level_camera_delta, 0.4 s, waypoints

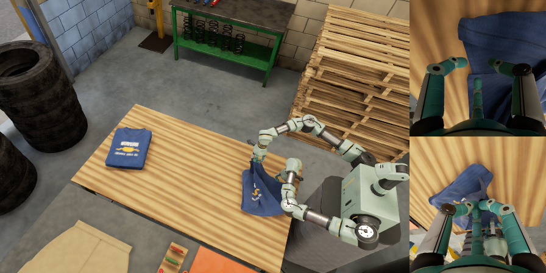R 406 1418 888, -6 99 -11, 94 9 33, 0, tips 0 -7 144, 7 6 144, -5 1 142. L 609 1556 802, 0 100 0, 9 0 -100, 45, tips 0 30 147, 27 -15 147, -27 -15 146. Base. Camera 1604, 3 80 60, 100 -4 0

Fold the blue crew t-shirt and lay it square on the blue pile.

R499494500500500500536t500527479i468479467m531484470 L509499494500505500498t500499500i499501500m500500500 B500500500
